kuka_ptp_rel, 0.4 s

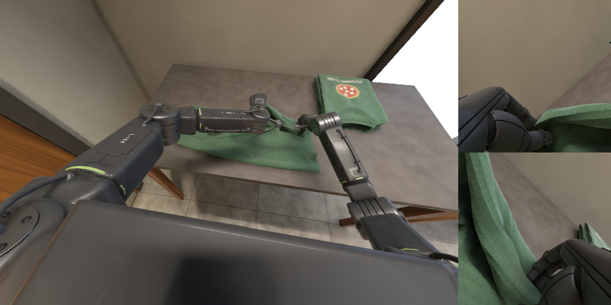R joints 29 29 -28 86 21 -61 26, 617 -240 26, 9 1 -100, 100 0 9, 29, tips 13 18 104, 18 59 105, 4 59 105, -11 59 102, -24 61 92. L joints 68 9 -95 77 -3 -68 96, 651 -42 106, 55 -1 -84, -84 0 -55, 0, tips 20 -37 105, 16 -47 107, 4 -38 104, -10 -38 102, -23 -40 92. Torso joints 753. Base. Camera 121 9 586, 50 8 -86, 16 -99 0

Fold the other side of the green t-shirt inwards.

R: GRIP(16.0)
R: SET_thumb({thumb_x 0.1, thumb_y 4.6, thumb_z 0.1})
R: SET_index({index_x 0.0, index_y -5.0, index_z 0.0})
R: SET_middle({middle_x 0.0, middle_y -6.4, middle_z 0.1})
R: SET_ring({ring_x 0.0, ring_y -7.6, ring_z 0.0})
R: SET_little({little_x 0.5, little_y -6.5, little_z 0.0})
